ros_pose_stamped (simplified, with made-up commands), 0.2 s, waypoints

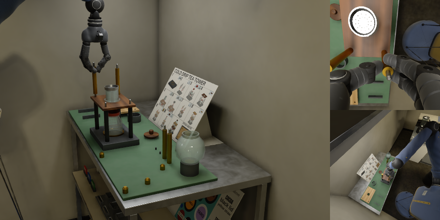R 588 5 320, -5 0 -100, -99 -16 5, 2, tips 0 -14 176, 15 6 177, -15 14 178. Base. Camera 482 -1605 643, 24 92 -31, 97 -25 1
pose: {position: {x: 0.5877, y: 0.0052, z: 0.3205}, orientation: {x: 0.762, y: -0.647, z: -0.018, w: 0.015}}
gripper: {position: 0.0015}
thumb: {thumb_x: 0.0000, thumb_y: -0.0138, thumb_z: 0.1758}
index: {index_x: 0.0152, index_y: 0.0060, index_z: 0.1772}
middle: {middle_x: -0.0152, middle_y: 0.0144, middle_z: 0.1780}
base: {forward: 0.0000, left: 0.0000, turn_left: 0.000}

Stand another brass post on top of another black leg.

pose: {position: {x: 0.5880, y: 0.0061, z: 0.3184}, orientation: {x: 0.762, y: -0.648, z: -0.018, w: 0.015}}
gripper: {position: 0.0000}
thumb: {thumb_x: 0.0000, thumb_y: -0.0029, thumb_z: 0.1713}
index: {index_x: 0.0152, index_y: 0.0058, index_z: 0.1773}
middle: {middle_x: -0.0152, middle_y: -0.0023, middle_z: 0.1702}
